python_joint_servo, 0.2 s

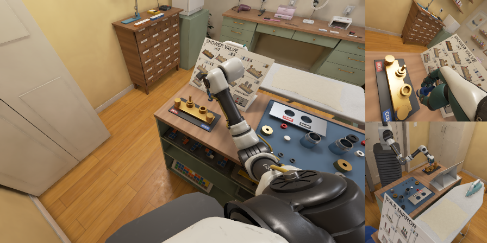R joints 24 29 105 17 -93 23, 517 -404 162, 0 0 -100, 94 -33 0, 17, tips 15 29 124, 24 61 125, 6 62 125, -10 43 56, -22 42 51. Torso joints 405. Base. Head -25 50. Camera 65 -39 643, 57 -27 -77, -42 -91 0
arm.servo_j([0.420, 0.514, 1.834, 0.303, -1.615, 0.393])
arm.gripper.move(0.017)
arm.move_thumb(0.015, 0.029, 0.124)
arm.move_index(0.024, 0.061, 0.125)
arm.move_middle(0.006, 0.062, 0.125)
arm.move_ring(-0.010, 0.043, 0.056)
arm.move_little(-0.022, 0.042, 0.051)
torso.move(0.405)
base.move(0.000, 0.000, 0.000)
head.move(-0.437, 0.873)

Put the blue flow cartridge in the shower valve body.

arm.servo_j([0.452, 0.400, 1.756, 0.185, -1.580, 0.359])
arm.gripper.move(0.003)
arm.move_thumb(0.016, 0.042, 0.121)
arm.move_index(0.023, 0.054, 0.123)
arm.move_middle(0.006, 0.057, 0.123)
arm.move_ring(-0.011, 0.042, 0.056)
arm.move_little(-0.021, 0.041, 0.051)
base.move(0.000, 0.000, 0.001)
head.move(-0.435, 0.873)
